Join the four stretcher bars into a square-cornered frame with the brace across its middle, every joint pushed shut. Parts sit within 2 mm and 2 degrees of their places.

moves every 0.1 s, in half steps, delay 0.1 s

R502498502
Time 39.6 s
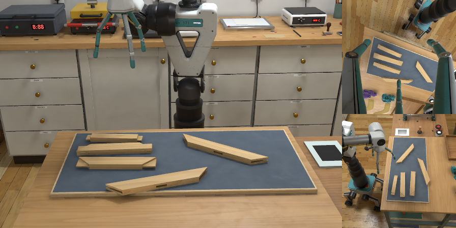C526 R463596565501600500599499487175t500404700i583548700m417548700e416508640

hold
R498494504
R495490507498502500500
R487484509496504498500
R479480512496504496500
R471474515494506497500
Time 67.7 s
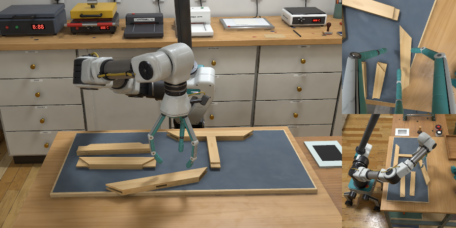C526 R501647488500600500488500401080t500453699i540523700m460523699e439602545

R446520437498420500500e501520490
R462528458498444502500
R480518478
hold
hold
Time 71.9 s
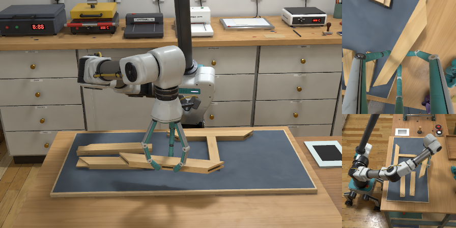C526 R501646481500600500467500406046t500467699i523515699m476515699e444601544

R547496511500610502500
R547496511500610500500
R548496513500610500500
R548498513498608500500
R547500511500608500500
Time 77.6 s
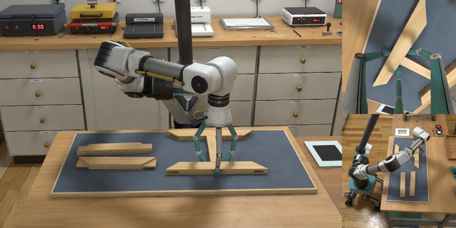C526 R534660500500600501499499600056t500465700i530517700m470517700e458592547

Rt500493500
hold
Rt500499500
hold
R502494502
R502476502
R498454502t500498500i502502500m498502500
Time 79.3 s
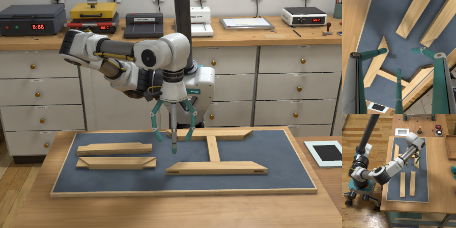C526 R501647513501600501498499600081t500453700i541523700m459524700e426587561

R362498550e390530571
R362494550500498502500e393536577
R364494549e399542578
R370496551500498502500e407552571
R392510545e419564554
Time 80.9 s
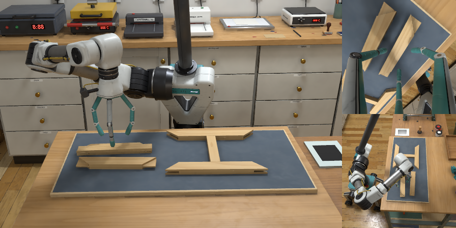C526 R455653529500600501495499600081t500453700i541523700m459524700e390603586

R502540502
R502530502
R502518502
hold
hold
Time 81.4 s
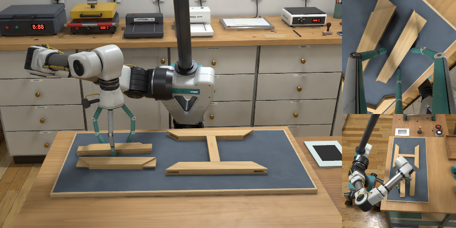C526 R455660529500600501495499600081t500453700i541523700m459524700e389606585

hold
Rt500506500i495497500m505497500
Rt500511500i490494500m510494500
Rt500512500i489494500m510494500
Rt500513500i489494500m510494500
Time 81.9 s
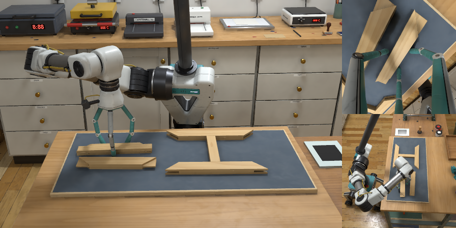C526 R455660529500600501495499600065t500461700i534520700m466520700e389606585

Rt500513500i489494500m511494500
Rt500502499i498498499m502499499
Rt500506498i495495498m505495498
Rt500508497i493492497m506493497
R502490504i494493497m506493498
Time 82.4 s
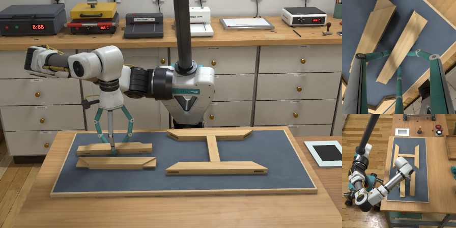C526 R455660529500600501495499600050t500467700i526517699m474517699e389606585

R502478504t500512498i493492498m506492499
R504460504t500511498e504486504
R504444504i495492499m504492499e508480503
R504444504e510480501
R504462504
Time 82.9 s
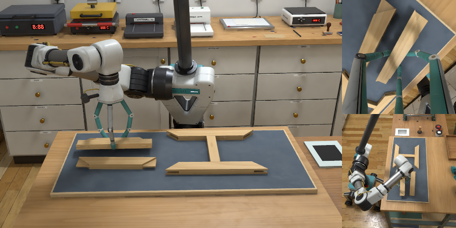C526 R456653529500600501495499600047t500467700i524516699m475516699e390603586

R502480502i496492498
hold
Ri497491498m503492498
hold
R506494501500498500500
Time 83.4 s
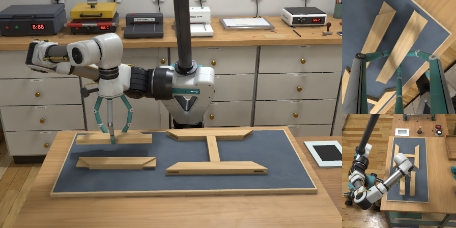C526 R456651529500600501495499600047t500467700i524515699m475515699e391602586

R530476499500490500500
R562460498500478500500
R604462496500464500500e559466442
R638476496500452500500e575462428
R656488497500444500500i498492499m502492499e591464419
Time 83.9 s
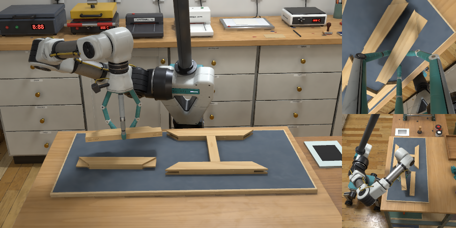C526 R466646529500600501482499598047t500467700i524515699m475515699e396598581

R664494496500442500500e598470416
R662494494500440500500e606476417
R662496492500442498500e613484419
R660496492500440498500e619488424
R662498494498442498500e626492429
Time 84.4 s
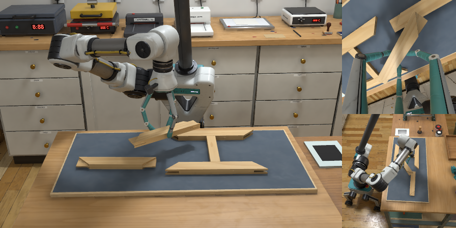C526 R499645527499600502444498583048t500467700i524515699m475515699e417591564

R664502492498440498500e630498435
R666502492500442498500e637504440
R666502492500440498500e644508448
R664502492500442498500
R664500492498440498500
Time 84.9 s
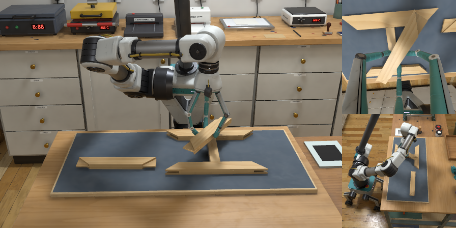C526 R536646525499600502412498548048t500467700i524515699m475515699e452589549

R666500492498442498500
R668510492498440498500
R664522492500442498500
R640534494500452498500
R606540494498464498500
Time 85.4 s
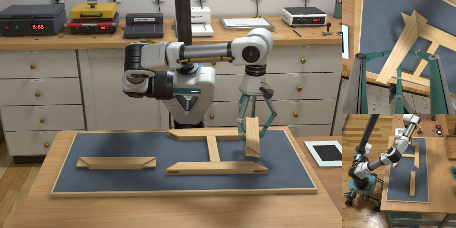C526 R566648523498600501401498513047t500467700i524515699m475515699e479593546

R562548496498478498500
R530552497
R510550499e499522488
R502538502t500509498i498494499m502494499
R500522504t500503500i499498500m501498500
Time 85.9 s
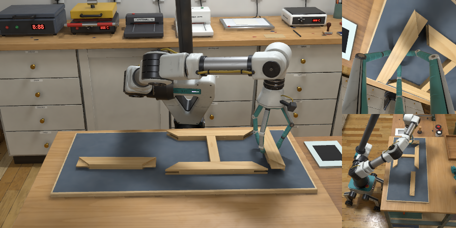C526 R577658522499600501400499500048t500467700i524515699m475515699e492600546

Rt500499500i501500500m499500500
Rt500499500i501501500m499501500
Rt500499500i502501500m498501500
Rt500498500i503501500m497501500
Rt500498500
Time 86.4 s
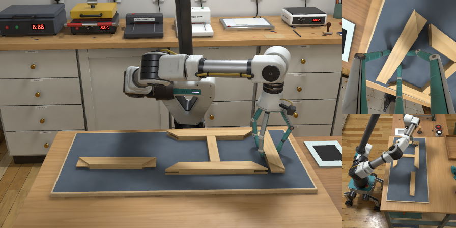C526 R577660522499600501400499500053t500464700i526517699m473517699e491600545

hold
R498498502t500501499i503501500m498501500
R488498501m498501500
R478498502
R468498501
R462498502t500502500i499499500m500499500
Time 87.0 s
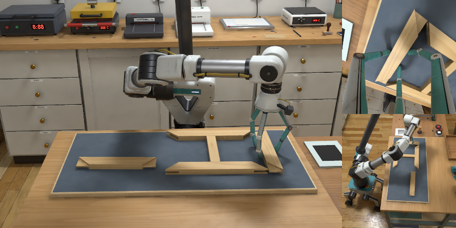C526 R574660522499600500400499500057t500464699i530518699m470518699e488600544

R460498504t500503500i496497500m504497500
R464498504t500508499i490494498m510494498
R474498505t500508499i490494498m510494498
Ri493495499m506495499
R496498502t500506499i500497500m500497500
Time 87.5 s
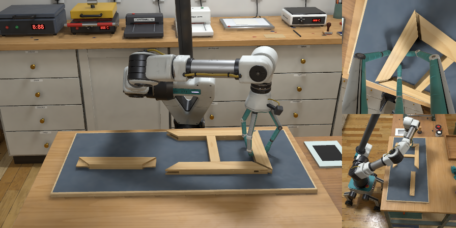C526 R567660522499600500400499500046t500466699i523515698m477515698e481599543

Rt500504500i503497501m497498501
Rt500503500m496498501
Ri503498500
Rt500503499i503499500m497499500
Rt500502499
R500500502
Rt500502500m499499500
Ri501499500
hold
Rt500502500i501500500m499500500
hold
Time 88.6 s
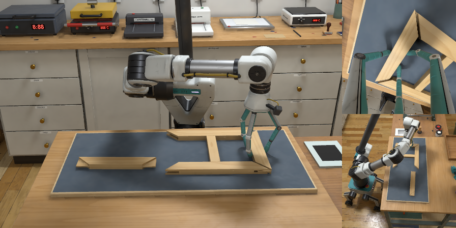C526 R567660522499600501400499500052t500465700i527516699m472516699e481599543

hold
R492500503
R486500505500498500500
R482498506
R484498504
R490498503
Rm500499500
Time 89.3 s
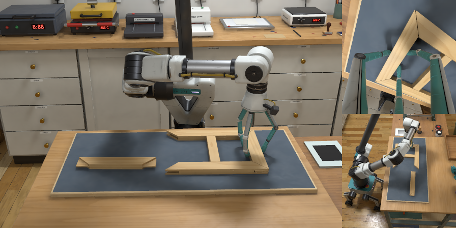C526 R565660523499600501400499499053t500466700i527516699m472516699e478599543

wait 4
Rt500500499i502501500m498501500
R500498502t500497499i505502500m495503500
Rt500495500i507504500m493504500
Rt500495500
hold
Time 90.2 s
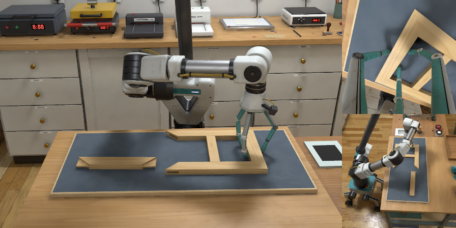C526 R564660523499600501400499499064t500461699i533519699m467519699e478599543

R500494502t500499500
R500476502
R496454502500502500500t500497500i503502500m497502500
R476438498500512500500t500494500i506503500m494504500
R445432493500526500500
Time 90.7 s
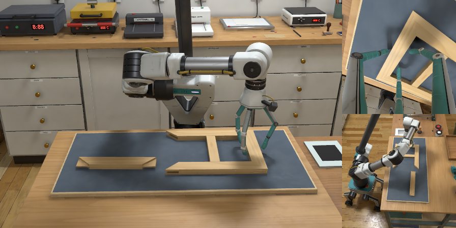C526 R563655523499600501400499501073t500456699i537522699m463522699e477597544

R404444483500544500500m497502500
R371460478500556500500e387478511
R351476480500564502500e367482517
R344486483500568502500e360488524
R341494481500570502500e364496527
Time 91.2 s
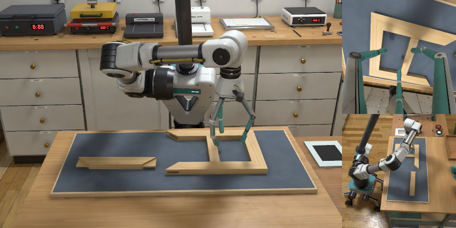C526 R538647519500600501407500538080t500454699i540523699m460524699e455592547

R341496479500570502500
R341498479500570502500
R344498483500570502500
R343500481500570502500e382510552
R341500479502570502500
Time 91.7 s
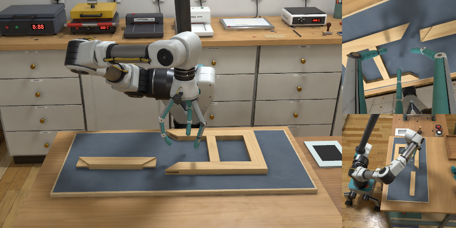C526 R509647514500600501433500574080t500454699i540523699m460524699e433592554

R341498479502570502500
R341498481500570502500
R343498481500570502500
R350500483500568502500e421520558
R374512486500558502500
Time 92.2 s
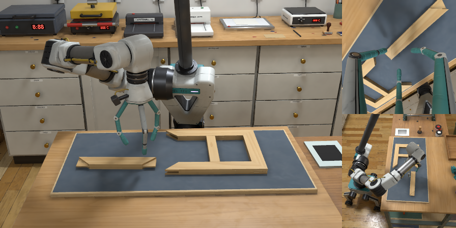C526 R475647510500600501477499597080t500454699i540523699m460524699e411595566

R405524491500544502500
R445522497500526502500
hold
R494502501
hold
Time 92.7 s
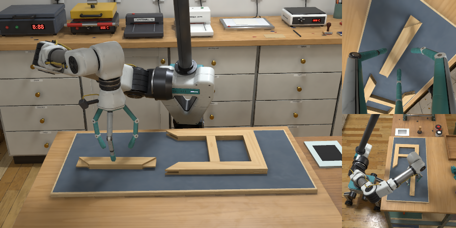C526 R459651508500600501502499600080t500454699i540523699m460524699e401598573

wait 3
R504496502
hold
hold
R502516502
R504534502
R502546502
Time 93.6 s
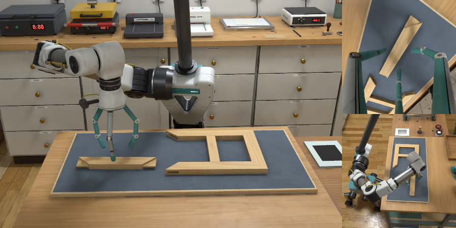C526 R460651508500600501502499600080t500454699i540523699m460524699e402598573

R502544502
R502532504
R502522504
hold
R502504502
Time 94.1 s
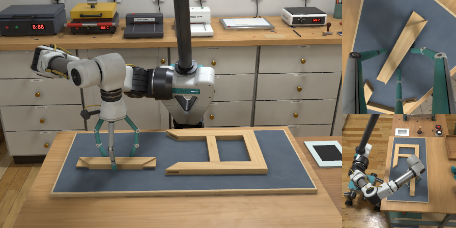C526 R460659508500600502502498600080t500454699i540523699m460524699e400602572

hold
Rt500503500i498499500m502498500
Rt500508500i493496500m507496500
Rt500512500i490494500m510494500
Rt500512500i490494500m510494500
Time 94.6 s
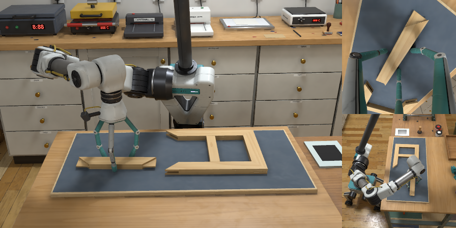C526 R460660508500600501502499600074t500457699i538522699m462522699e399602572

Rt500512500i490494500m510494500
Rt500499500i490494500m510494500
Rt500502499i498498499m502498499
Rt500508498i496495498m504495498
R502496502t500513497
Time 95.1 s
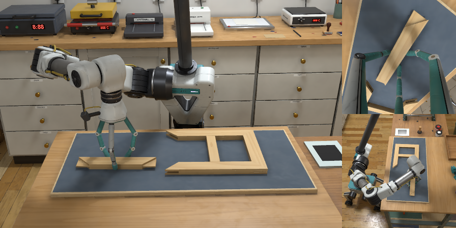C526 R460660508500600501502499600049t500465699i525515699m475515699e399602572

R502484504t500513498i496494499m504494499
R502470504t500511498i496493499m504493499
R502450504t500509499i497492499m504492499e509480505
R502440504m503492499
R502450502
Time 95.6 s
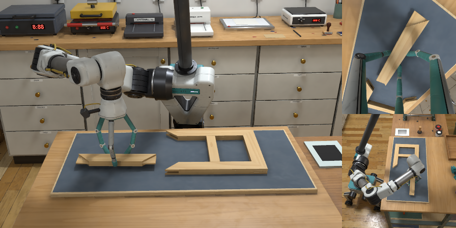C526 R460656508500600501502499600047t500467699i524515699m476516699e401599573

hold
Ri498493499m502492499
R502494502
hold
Rt500511498i499493499m501493499
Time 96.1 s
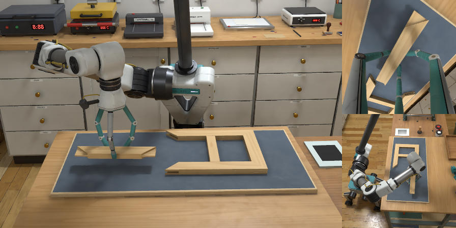C526 R460651508500600502502498600047t500466700i524515699m475515699e402598573

R509486505500490500500
R521468510500472500500
R536460517498446500500
R553468525498420500500
R561484530500402500500
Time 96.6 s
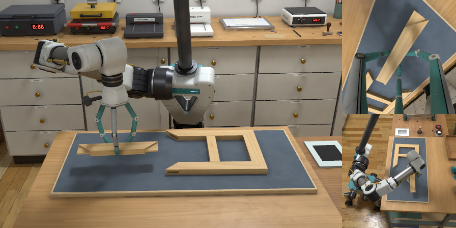C526 R462647509500600501489499599047t500466700i524515699m475515699e403597573

R568496534500392500500e518508474
R568498534500390500500e518506476
R570498535500388500500
R570506535502388498500
R570520535502388498500
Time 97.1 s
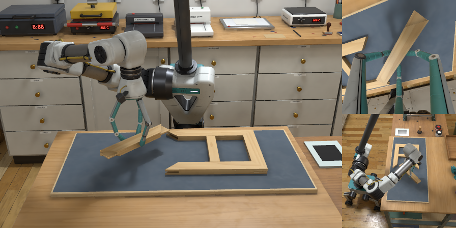C526 R476646516499600501420499560047t500466700i524515699m475515699e408598567

R563530532502398498500e517524468
R551536529500418500500e510524475
R536542523500444500500
R519550514500468500500
R509548507
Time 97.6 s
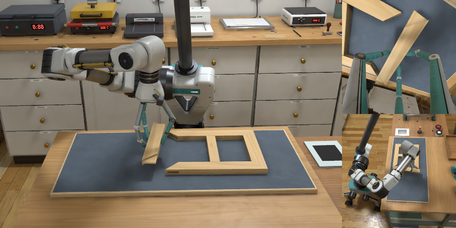C526 R487653522499600501400499503047t500466700i524515699m475515699e410602562

R504542504500496498500
R502528502t500506499i500496500m501496500
Rt500499500i500500501m500500501
R502504502i501500500m499500500
Rt500499500i502501500m498501500
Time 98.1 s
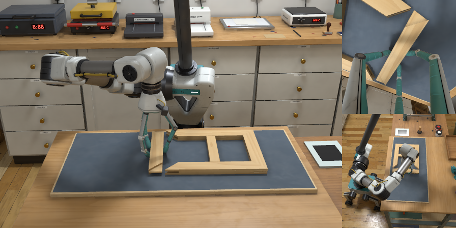C526 R487660523499600501400499500049t500466700i525515699m475515699e409605561

Rt500498500m497501499
Ri503501500
hold
Rt500501500i503501500m497501500
R508498503
R520498502i502501500
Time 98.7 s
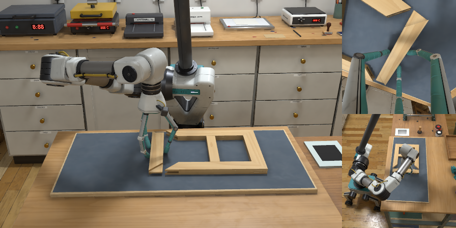C526 R487660522500600501400500500056t500463700i529517699m471517699e409605561

R532498503m499501501
R540498502
R542498502t500503499i497498500m502498500
R542498502t500507498i492495498m508495498
R536498502t500502500i498499500m503498500
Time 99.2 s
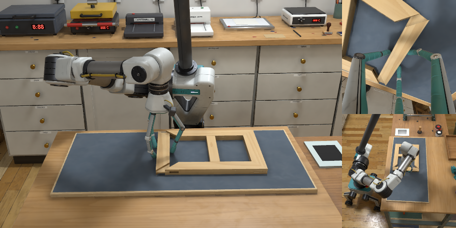C526 R495660523499600501400499500053t500466699i527516699m472517699e414604557

R524498502t500506499i495496499m506496499e515496490
Rt500504500i498497500m502497500
Ri498497500
Rt500503500i500498500m500498500
Ri501498500m499498500
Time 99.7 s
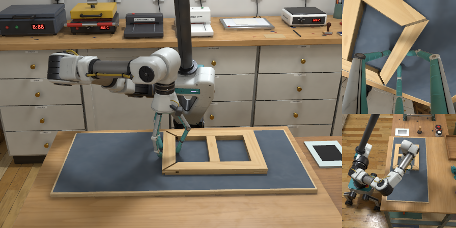C526 R497660523499600501400499500050t500466699i526516699m474516699e416603556

R502498502t500502500i502499500m498499500
R508498503
R517498506
R521498506
R521498506m499499500
Rt500501500
Ri501499500
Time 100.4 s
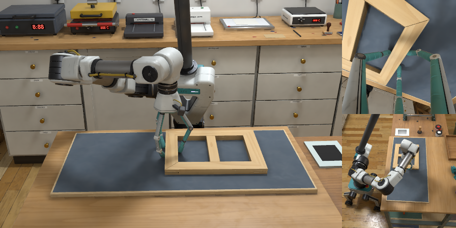C526 R500660523500600501400500500052t500466700i527517699m473517699e418603555

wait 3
Rt500501500i500499500m500499500
R504496502t500499500i501500500m499500500
Rt500498500i501501500m499501500
Rt500497500i502501500m497501500
Rt500497500i503501500m497501500
Rt500495500i507502500m494503500
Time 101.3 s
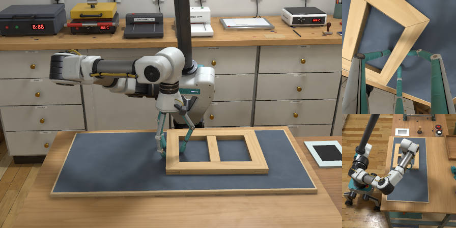C526 R501660523500600501400500500057t500464700i528518699m471519699e419602555

Rm494502500
Rm496501500
hold
R502494502i501500501
R502478502
R502454502t500497500i503501500m497501500
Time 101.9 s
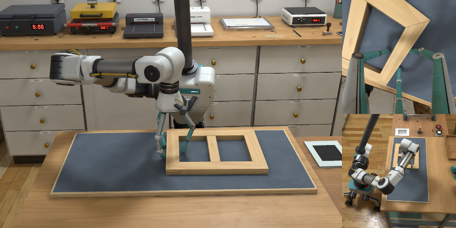C526 R501660523500600501400500500068t500460700i535520699m465520699e419602555

R502424502t500496500i503502500m496502500
R502400502t500498500i502501500m498501500e517460514
R502388502t500494500i505503500m495503500
R504392504500500502500t500489500i510506500m490506500
R502424504
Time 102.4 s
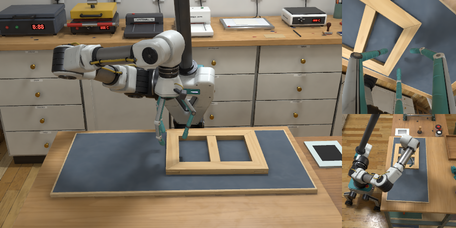C526 R501643523500600501400500500079t500453700i540523700m460523699e422594558

R502458504t500494500
hold
R502494502
hold
hold
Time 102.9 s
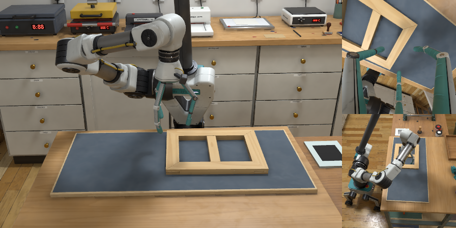C526 R501636523499600501400499500097t500445700i547527700m453527699e424592558

hold
hold
hold
hold
hold
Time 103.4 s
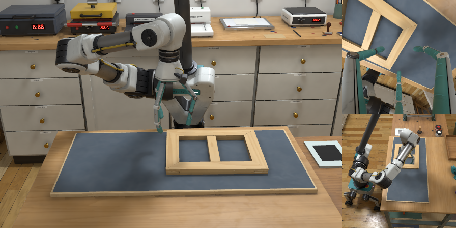C526 R501636523499600501400499500097t500445700i547527700m453527699e424592558

hold
hold
hold
hold
hold
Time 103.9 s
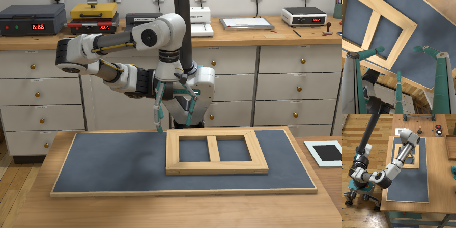C526 R501636523499600501400499500097t500445700i547527700m453527699e424592558

done
